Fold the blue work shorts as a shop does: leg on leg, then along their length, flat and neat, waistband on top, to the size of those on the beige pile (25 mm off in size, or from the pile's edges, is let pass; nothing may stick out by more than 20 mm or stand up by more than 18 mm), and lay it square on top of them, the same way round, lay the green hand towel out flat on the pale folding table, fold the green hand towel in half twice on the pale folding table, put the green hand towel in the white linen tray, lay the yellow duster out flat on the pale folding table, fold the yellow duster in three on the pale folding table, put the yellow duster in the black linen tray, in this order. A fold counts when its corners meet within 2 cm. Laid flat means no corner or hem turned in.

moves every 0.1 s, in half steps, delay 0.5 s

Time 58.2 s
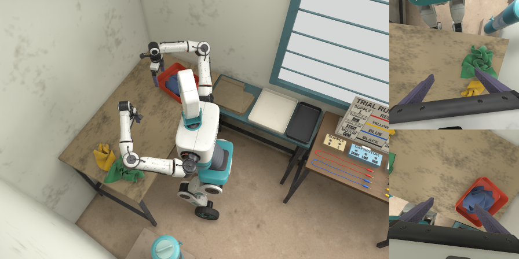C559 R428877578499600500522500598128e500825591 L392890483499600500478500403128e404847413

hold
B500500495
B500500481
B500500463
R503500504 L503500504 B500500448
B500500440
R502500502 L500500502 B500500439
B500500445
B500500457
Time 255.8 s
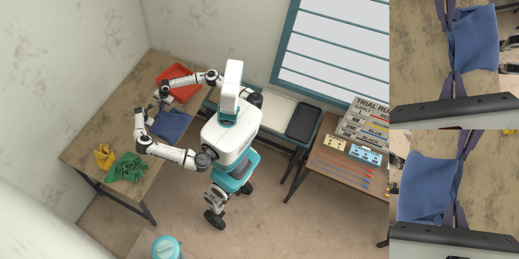C559 R424927545476597492413482546006e515848552 L407927513504598520588506452006e422835430

R492544503 L494546503503500504500
R496526503 L496528501
R500510502 L498510500
R500502502
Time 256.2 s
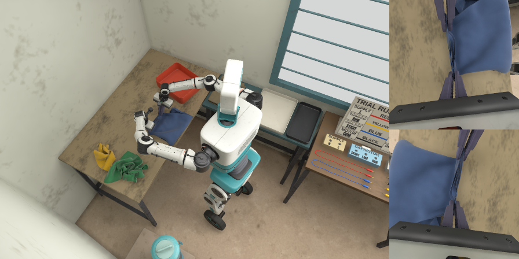C559 R421939546474596493413480546006e512857546 L404939514502598521587509452006e423843433

hold
L500504498
R498500502500502502500 L500502498
R496492503503502504500 L496494501500500502500
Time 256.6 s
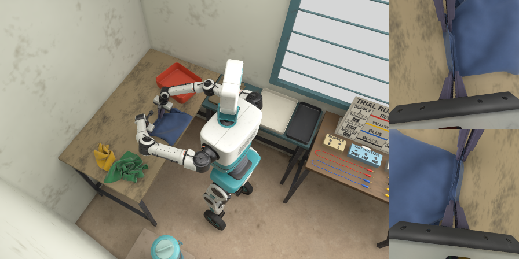C559 R420945547473596494413479546006e510860543 L403944515500597522587511452007e423847434

R493486505503500506500 L492488503501500504500
R491486505503500506500 L492488503501500504500
R491492505503500506500e503488508 L493494505503500504500
R490502503503500506500 L491500505503500504500
R490506503503500506500 L489506506503500504500
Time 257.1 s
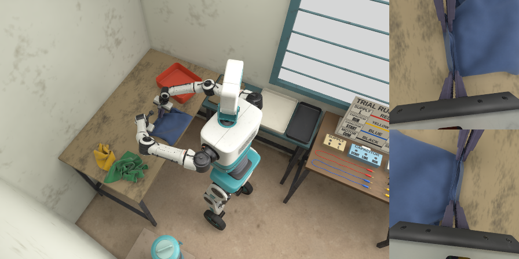C559 R420945547472596494414478546006e511860544 L403944515500597522587511452007e423846434

R491510505503500508500 L489508506503500506500
R489510506505500507514 L489508506503500506508
R489506506505500507509 L491506505503500504500
R489502506503500508523 L489504506503500506523
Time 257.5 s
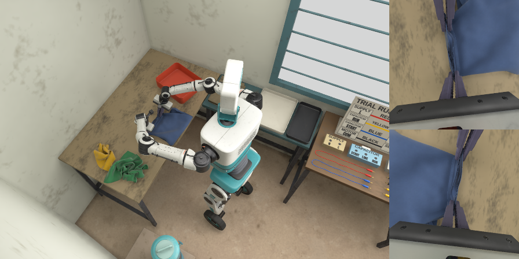C559 R418943548469595496415474546006e512858546 L401943516497597524587514453006e423846434

R489502508503500510500 L489500506503500506500
R489500508505500509524 L489498508503500506537
R487500506505500507500 L487498508503500506500
R485500506505500507500 L485500508503500506500
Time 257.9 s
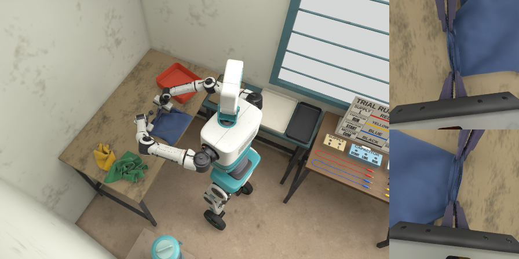C559 R416944549464593499416468545006e512859546 L399944517494596526586518453006e423847434

R479500509506498511500 L479500509503500508500
R477498511506500513500 L475500512503500508500
R478498513506500513500 L477498511505500507500
R483494509505500509505 L483492511505500507505
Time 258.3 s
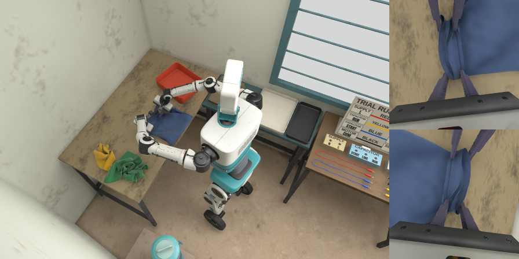C559 R413944551458591502419462544044e513860548 L397944518490596528586522453044e423846435

R494480503 L494480503501500504500
R504462497498500498504 L506464499498500498500
R512446496497500494500 L513448494497500496500e496460488
R515436492497500494500 L517436491499500496506
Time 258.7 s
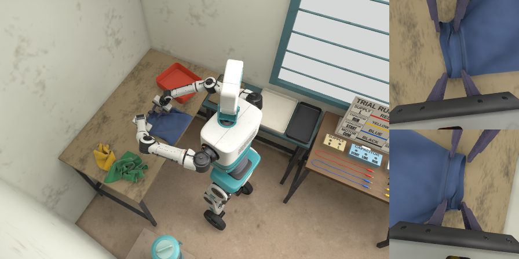C559 R409944553451587506422453542044e513861547 L392944520485594530584528454044e424847436

R519432489497500494500 L519432489499500496500
R523440489497500492506 L522440487497500494505
R527448488497500492500 L524446486495498497500
R532456487497500490511 L528456484496498501504
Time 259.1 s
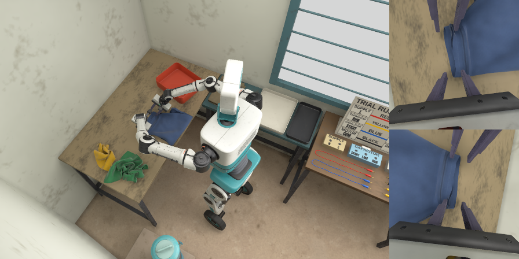C559 R408939553450586506423452541049e514856550 L392938521484594530584529454048e423842435

R538458486495500491500e517462518 L534460481496500503500
R546460483494500489504 L541462476496500501505e505456479
R554462482496500488500 L548462471496498501500
R560464481496500488504 L554464466496498501504
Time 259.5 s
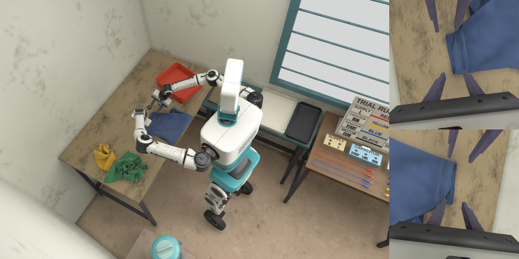C559 R412925551454588505421456542048e517847555 L396924519487595529585526454055e422833430

R565466478497500490500 L559468463496500501500
R571470477497500490505 L563470462496500501504
R577472476496502488500e540466522 L569470459496500501500
R570478479496502488500 L563476464496500501500
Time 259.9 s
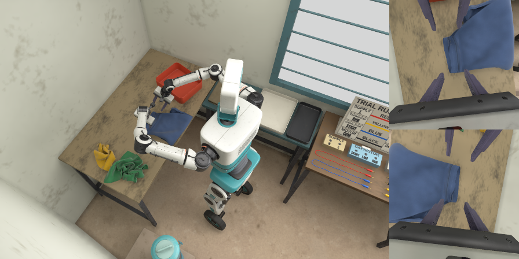C559 R421916548460592502418463544063e522839560 L404916514485595527585526454064e423823425

R540488486 L537488478
hold
hold
hold
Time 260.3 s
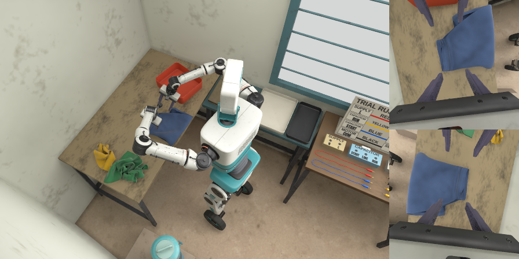C559 R436909543466594500416470545072e531832565 L417908506483595525585527454071e425815418

hold
R501516518498498500488 L492516540503500504489e504504540
R498534539498498500476 L481534578505500505477
R499542547496500501500 L477544590505500507500
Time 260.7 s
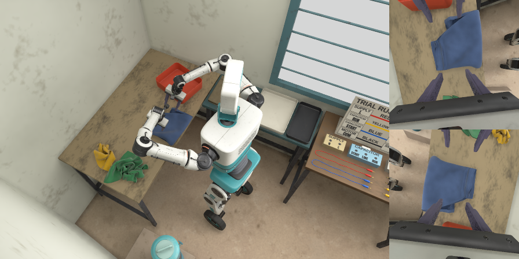C559 R444906541470595500415473546072e534830567 L424906502483596524585526454071e425813416

R498540541496500501471 L478542586507502509464
R499538535 L482538580509502509500
R498538531498500502488 L483536575509500509471
R498540529 L486536569509500509500
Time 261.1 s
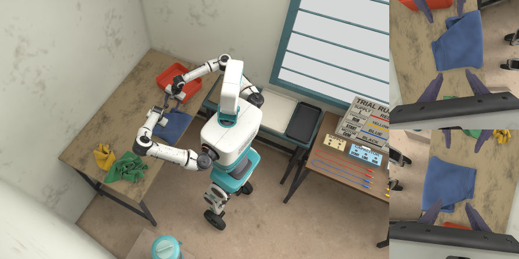C559 R444908543470595499415474545072e535833567 L422908507482595525584528454071e426815424

R498540527498498500488 L487538563509502509488
R499540520496498501500e498520500 L490538554509502509500
R498538514496500503488 L491538548509502507488e509546531
R499540510498500500500 L496536539509502507500
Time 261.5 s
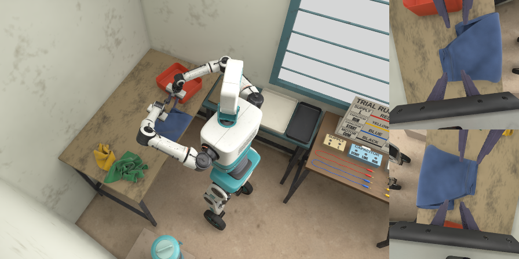C559 R443917551470595496415475546026e536839569 L418917525477593529582535455026e428823439

R499540508498500500500 L500536530509502509500
R498540502 L504538524
R498544500 L505544519
R498548498 L504546516
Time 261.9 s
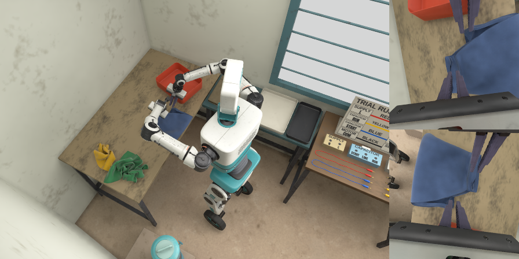C559 R443926556469595494414475545002e536844569 L416925538472590535580542456002e431832448

R498546498 L506544513
R498538498e493514493 L505536509
R500528500 L501528508e505532505
R501516504 L491516509
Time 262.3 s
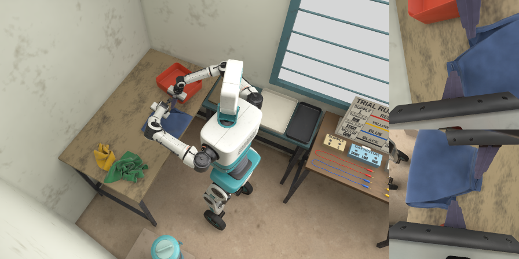C559 R443935558469595492415476546000e535850569 L416934544469587539577547457000e433839453

R503508510 L481510511e502528500
R508504513 L472504516
R509502517 L466504517
R508502515 L470504517
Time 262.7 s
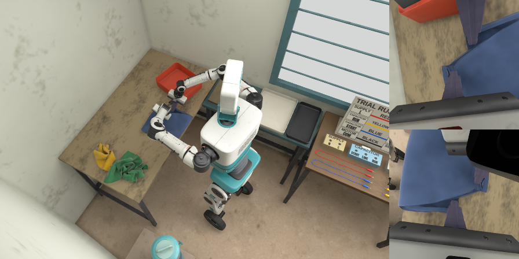C559 R442944558469595492415476546000e534854567 L417943547469587539577547457000e435846456

R508504513 L478506515
R503506508 L485506508
R501508504 L494510503
R500510500 L498510500
